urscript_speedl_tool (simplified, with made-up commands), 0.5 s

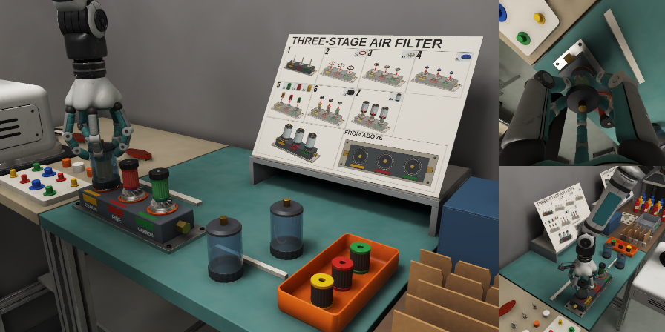R -309 261 855, 0 100 0, 74 0 -67, 48, tips 0 -31 146, 31 -10 145, 19 26 146, -19 26 146, -30 -10 146. Base. Camera 391, -1 33 94, 100 3 0

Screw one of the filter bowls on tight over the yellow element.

speedl(in_tool([0.000, 0.001, 0.001, 0.00, 0.00, 1.40]), a=5)
rq_move(201)
set_thumb([0.000, 0.000, 0.000])
set_index([0.000, 0.000, 0.000])
set_middle([0.000, 0.000, 0.000])
set_ring([0.000, 0.000, 0.000])
set_little([0.000, 0.000, 0.000])
set_base([0.000, 0.000, 0.000])
